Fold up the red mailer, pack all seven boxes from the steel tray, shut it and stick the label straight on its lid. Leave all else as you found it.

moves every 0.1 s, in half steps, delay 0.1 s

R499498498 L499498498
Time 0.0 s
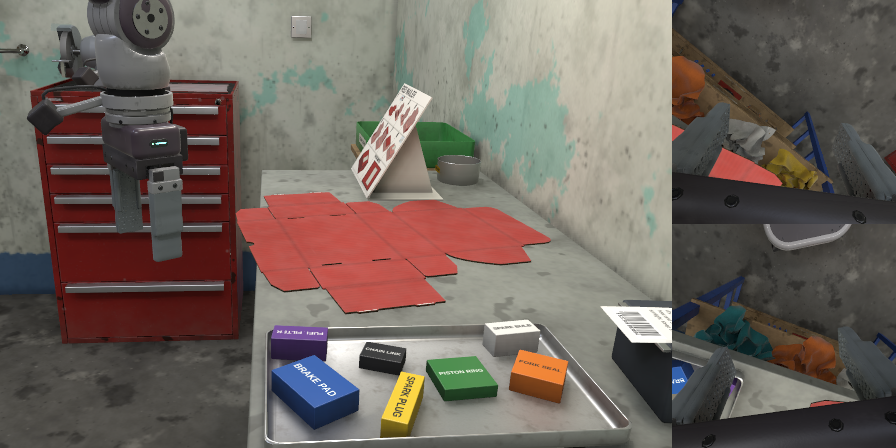C519 R451560406500600500437500578094e434438387 L423560492499600499438500578094e393445467

R499492498 L499492498
R499478498e500482500 L499478498e500482500
R499464498e501466502 L499462498e500466500
R499456498e500458500 L499454498e500458500
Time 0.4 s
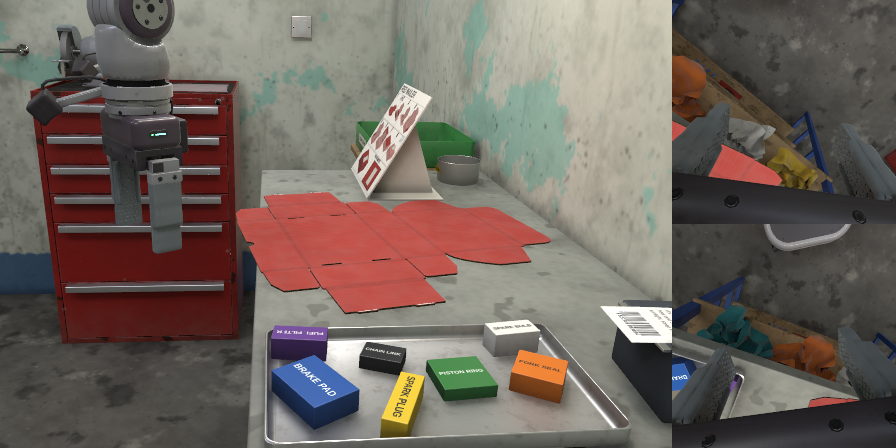C519 R451557406500600500437500578094e433436386 L423556493499600499438500578094e392443467

R499454498e499458498 L497456497e500458500
R499460498e503462503 L499462498e503462503
R499478498e506476508 L499476498e505474503
hold
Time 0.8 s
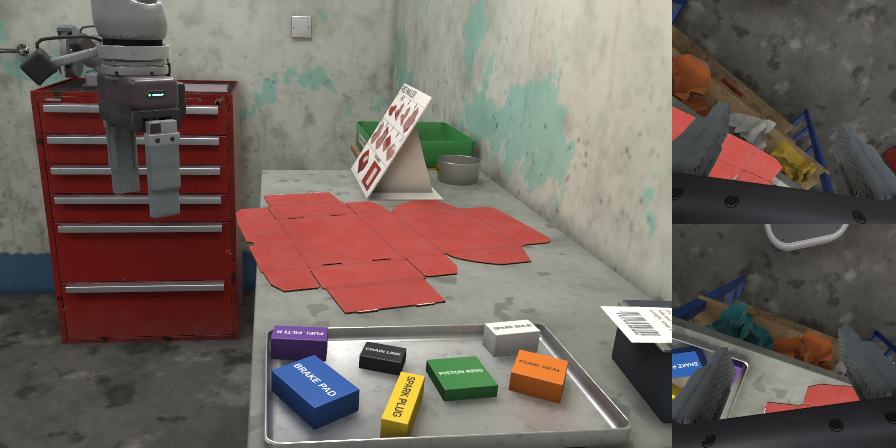C519 R451548406500600500437500578094e433426386 L423548492499600499438500578094e392434467

hold
hold
hold
hold
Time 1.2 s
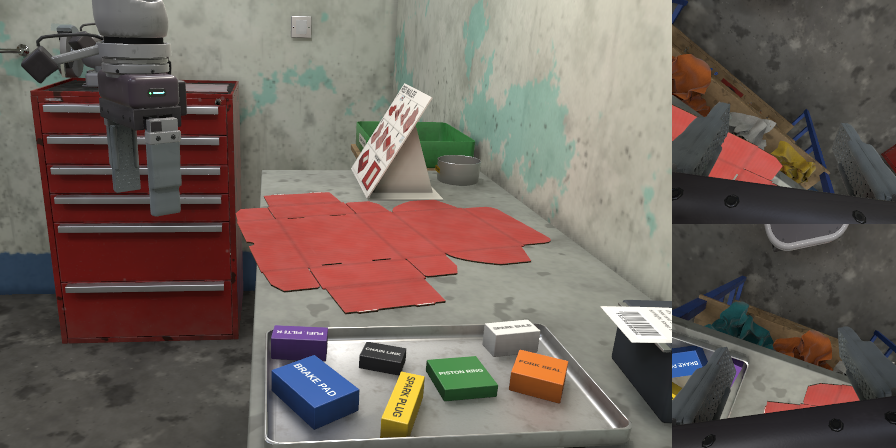C519 R451548406500600500437500578094e434426387 L423548492499600499438500578094e393433467

B502502498
B508507493
R498498501 B516514485
B525522478
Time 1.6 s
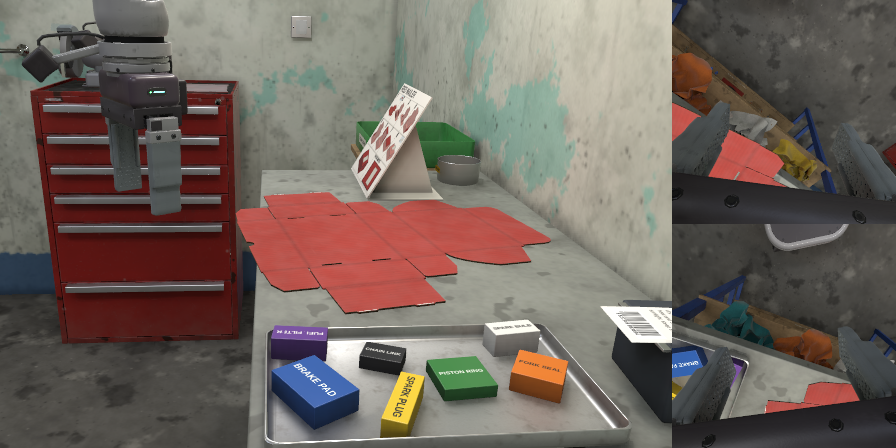C519 R451548407500600500438500579094e434426388 L425547493499600500439500579094e394433469

B533528471
B539533465
B544537461
B548540458
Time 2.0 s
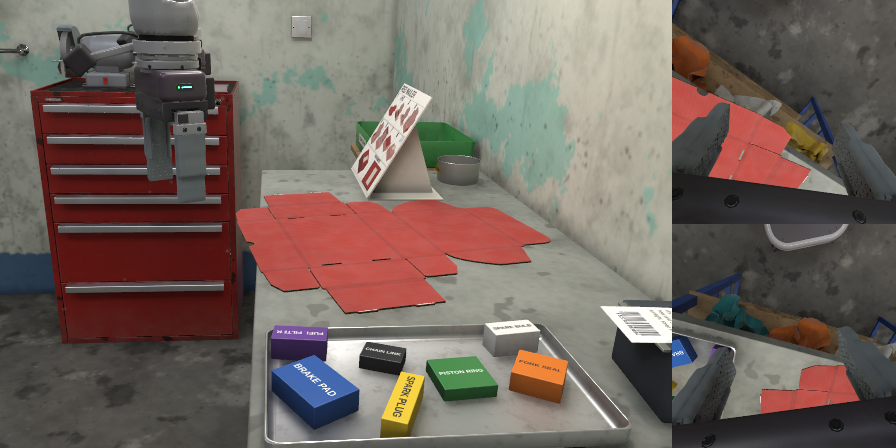C519 R457548419500600500446500584094e438425400 L439547508499600499446500584094e404433484

B550541456
B550541456
B548540458
B545538461
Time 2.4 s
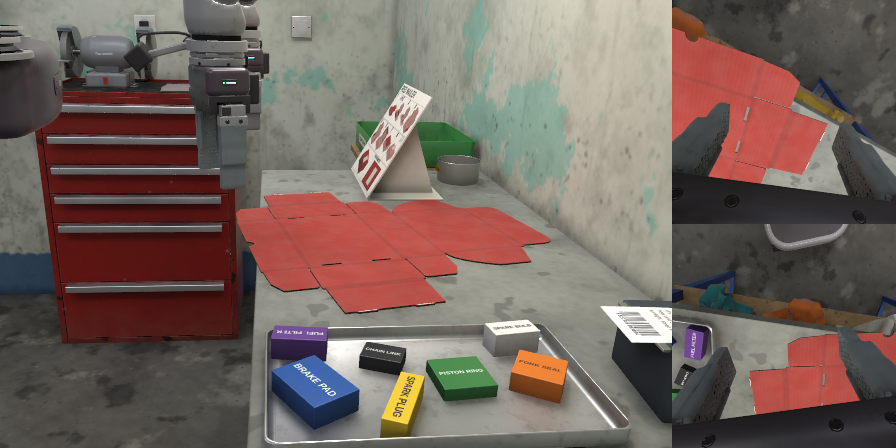C519 R468548435500600500458500591094e446425418 L462548525499600499458500591094e424433505

B540533465
B533528470
B526522476
B518516484
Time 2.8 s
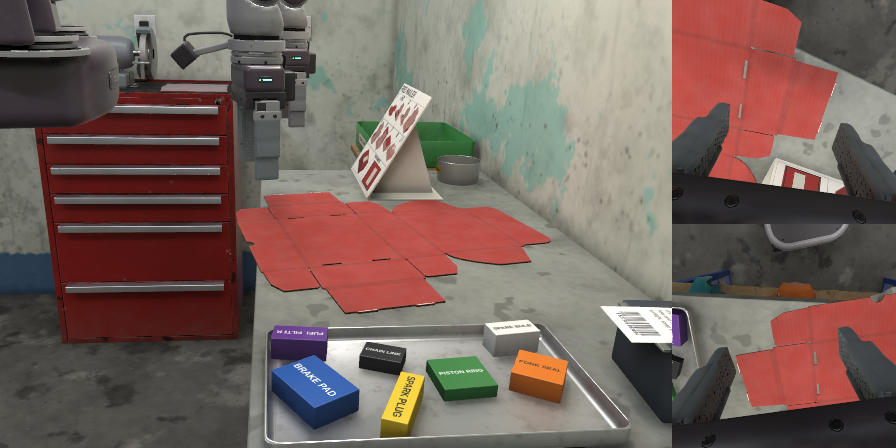C519 R477548446499600500467500594094e454425431 L480548536499600499468500595094e441432520

B509508492
hold
hold
hold
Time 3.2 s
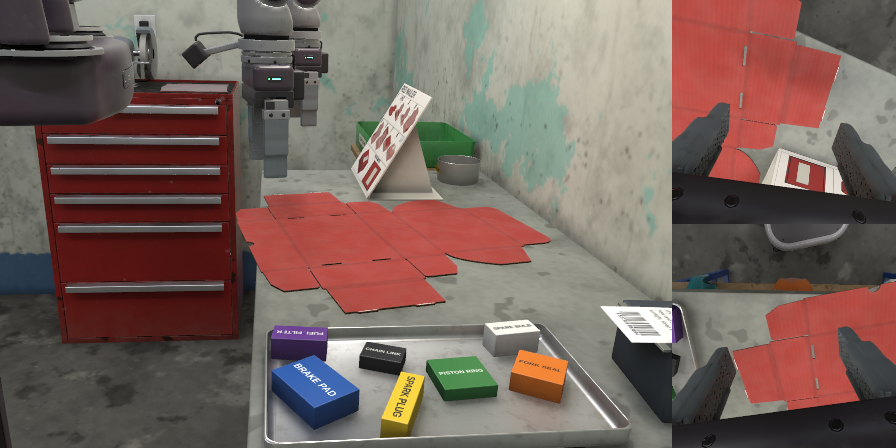C519 R479548447500600500469500595094e456425435 L484547537499600500470500595094e446432524

hold
hold
hold
hold
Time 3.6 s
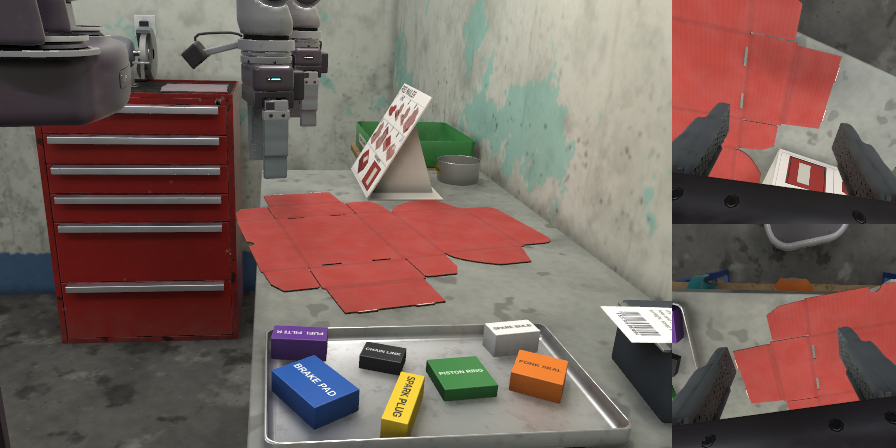C519 R479548447500600500469500595094e456425435 L484548537499600500470500595094e447433524

hold
R524512502502500501500 L509512500498500499500
R556526511504500500500 L525528505497500498500
R578538517504500500500 L538540510497500498500
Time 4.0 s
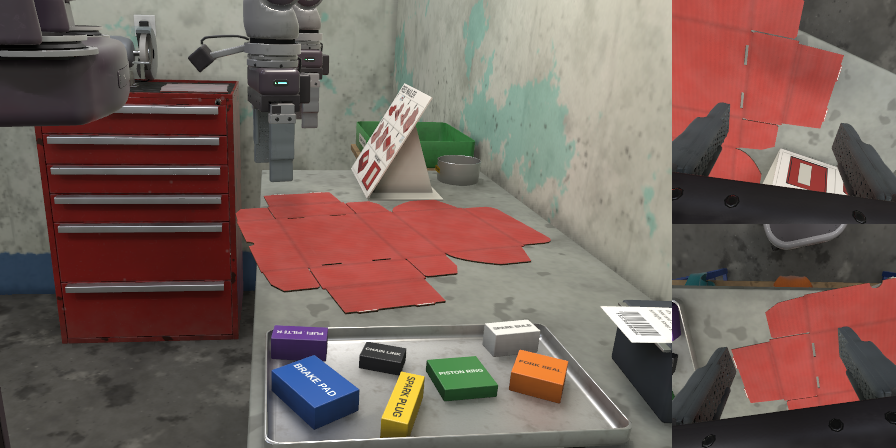C519 R483550448499600501469499595094e458427435 L486549537499600499470501595094e448434525

R590542516504500500462 L542546510497500498462
R592544516504500500500 L542546510495502497500
R591544517505502499500 L541544509
R590544516505502499500 L539544508498500496500
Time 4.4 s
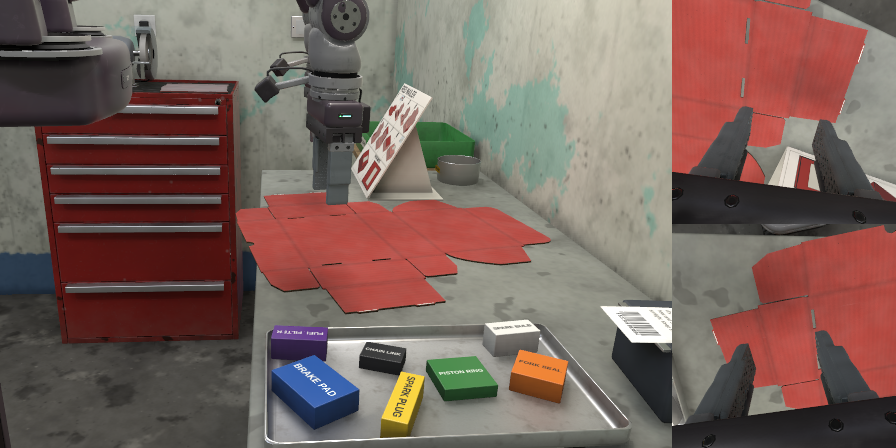C519 R502560452497600504470495595056e472438437 L496560540500600495470505595056e455444528

R591542517505500499500 L541546509496500495500
R592542516 L542546510496500495500
R594544517505500499500 L541546512495500497500
R593544518 L542546510
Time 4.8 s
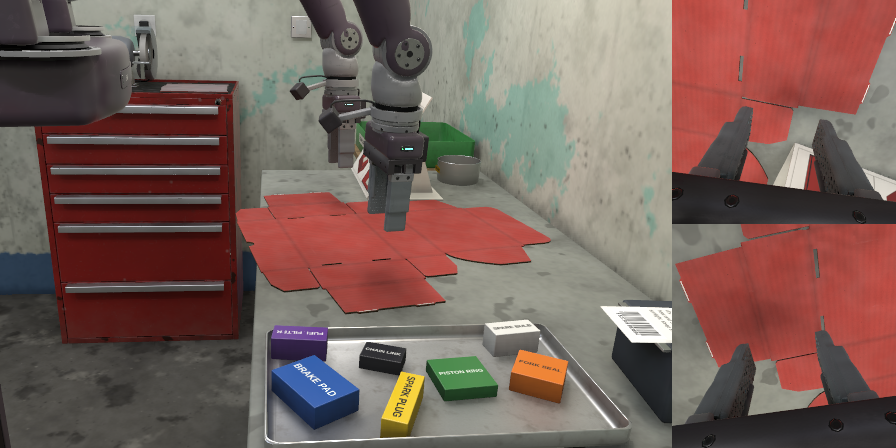C519 R522569457497600507470492595056e484453438 L505570542501600492471508595056e461457531

R590542516504502498500 L541546509498502496500
R574536512504502498500 L533536507
R554526510 L522526506
R529512505 L510512503
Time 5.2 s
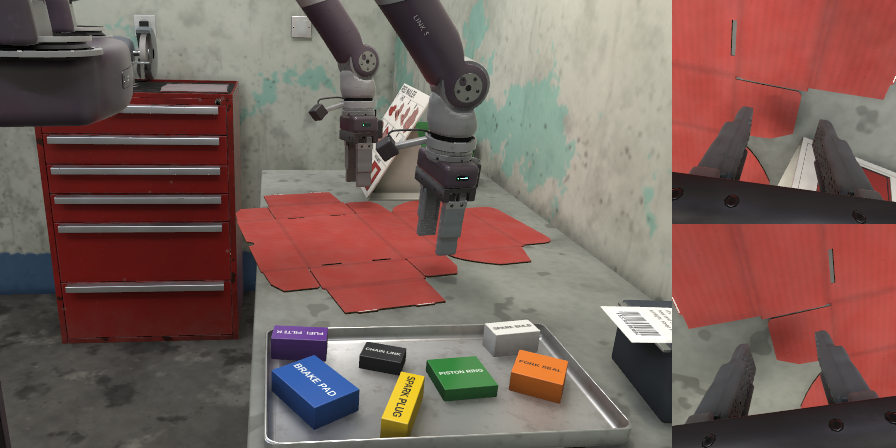C519 R540578460496599510471489595056e493471439 L513580545502599490471510595056e465471533

L502502501
hold
hold
hold
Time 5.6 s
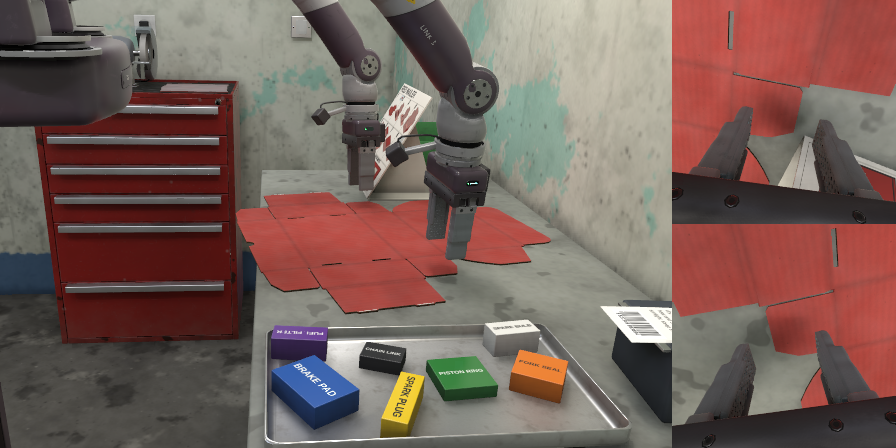C519 R542579461497599510470489595056e494476439 L514581545503599490472510595056e465474533

hold
L498496499
hold
hold
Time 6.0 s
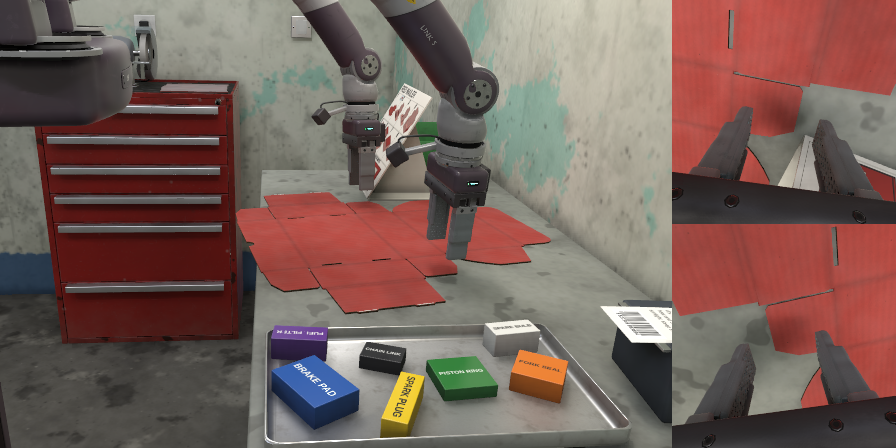C519 R543579461497599510471489595056e494476439 L514581545503599490471510595056e465474533

hold
R498514499 L500510500
R497530501 L501524503
R497534501500498500500 L499528502
R497532501 L499526502
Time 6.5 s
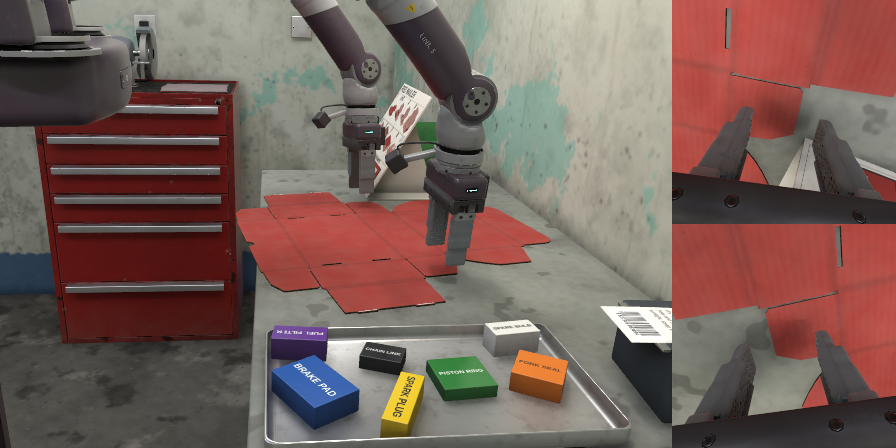C519 R542583461497599510471489595056e494479439 L514583545503599490472510595056e466477533

R496524500 L499520502
R497514498 L497514501
R497510498 L498510499
R498508499 L497508498
